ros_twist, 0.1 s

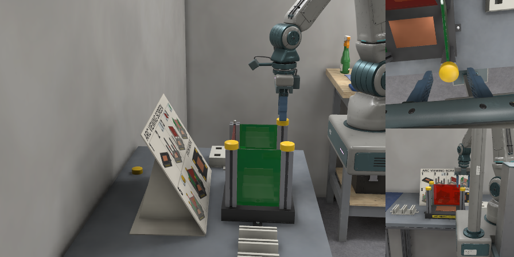R 360 173 228, 0 0 -100, -4 -100 0, 58. Base. Camera 495 1586 619, 9 -95 -30, -100 -9 -2

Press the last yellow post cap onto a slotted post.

twist: {linear: {x: 0.036, y: -0.030, z: 0.075}, angular: {x: 0.00, y: -0.03, z: 0.08}}
gripper: {position: 0.058}
cmd_vel: {linear: {x: 0.000, y: 0.000}, angular: {z: 0.00}}
